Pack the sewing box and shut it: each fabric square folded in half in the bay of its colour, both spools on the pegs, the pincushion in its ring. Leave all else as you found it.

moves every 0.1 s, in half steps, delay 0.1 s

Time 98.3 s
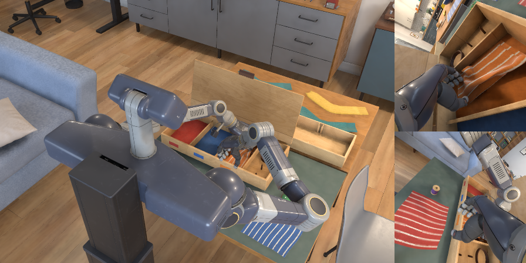C541 R531765510501600500427501568050t514515624i521579626m504579626r487580622l473582610e584737429 L553795564516596521410505543044t514483623i521422625m504425625r488424622l472422610e453735536

L491502501i500499500m500496500
Lt502508501i500501500
Lt502502501i500501500m500501500r500502500l501502500
Lt502493501i500502500m500502500r500505500l501506500
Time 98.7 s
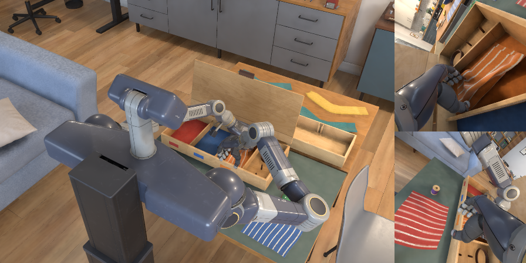C541 R531765510501600500427501568050t514515624i521579626m504579626r487580622l473582610e584737429 L552795565516596521410505543060t514492623i521416625m504419625r488418622l472415610e452735537

L496502500t501487500i500504500m500503500
Lt502485499i500505500m500503499
Lt501487499i500505500m500503499r500503500l500502500
Li500504500m500504500r500505500l500504500
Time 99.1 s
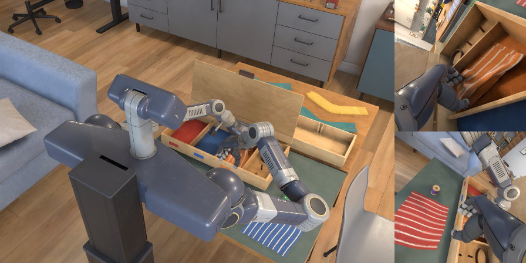C541 R531765510501600500427501568050t514515624i521579626m504579626r487580622l473582610e584737429 L551795565515596522410505543052t514487624i521420625m504421625r488422622l473421610e452735537

Lt501508501i500496500m500496501r500495500l500494500
Lt501512501l500494500
Lt502513501l500494499
Lt502511500
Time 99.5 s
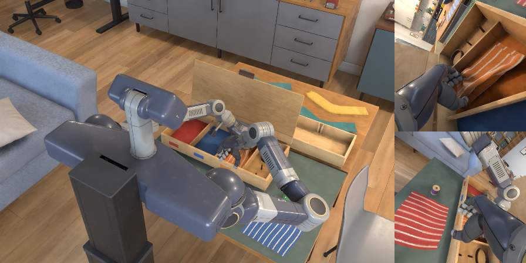C541 R531765510501600500427501568050t514515624i521579626m504579626r487580622l473582610e584737429 L551795565516596522410505543045t514481624i521421625m504422625r488422622l473419610e452735537

Ll500499500
hold
Lt503503500
Lt502501501i500502500m500502500r500502500l500501500
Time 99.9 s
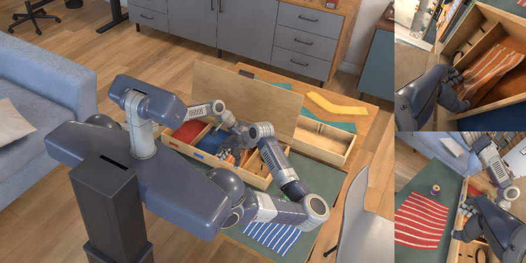C541 R531765510501600500427501568050t514515624i521579626m504579626r487580622l473582610e584737429 L551795565516596522410505543058t514491624i521418625m504419625r488418622l473416609e452735537

L496502498499500498500t501497500m500501499r500506500l500506500
L494502499498498497500t501491500i500503500m500502500
L492502498498492494500t502487499i500505500m500502500
L492502498500486493500t502486499i500506500m500503500r500502500l500502500
L492502495501476494500t502488499i500506499m500504499r500503500l500504500
